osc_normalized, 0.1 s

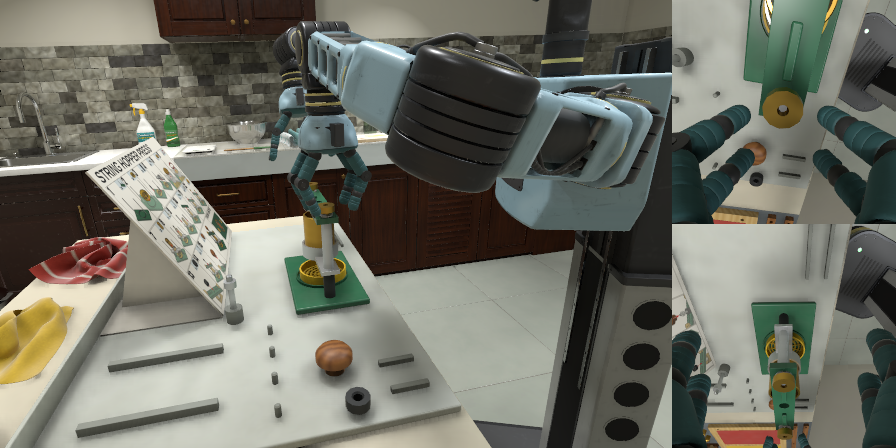R 527 -70 241, -10 24 -97, -92 -38 0, 112, tips 18 -66 131, 19 66 131, -19 66 131, -19 -66 131. L 418 182 204, 0 0 -100, -84 -54 0, 46, tips 19 31 131, 19 -31 131, -19 -31 131, -19 31 131. Base. Camera 295 754 377, 19 -92 -34, -98 -18 -4

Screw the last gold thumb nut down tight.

[0.000, 0.000, 0.000, 0.000, 0.000, 0.000, -1.00, 0.000, 0.000, 0.000, 0.000, 0.000, 0.000, 0.000, 0.000, 0.000, 0.000, 0.000, 0.000, -0.012, -0.015, -0.002, -0.001, 0.000, 0.228, 0.18, 0.000, 0.000, 0.000, 0.000, 0.000, 0.000, 0.000, 0.000, 0.000, 0.000, 0.000, 0.000, 0.000, 0.000, 0.000]
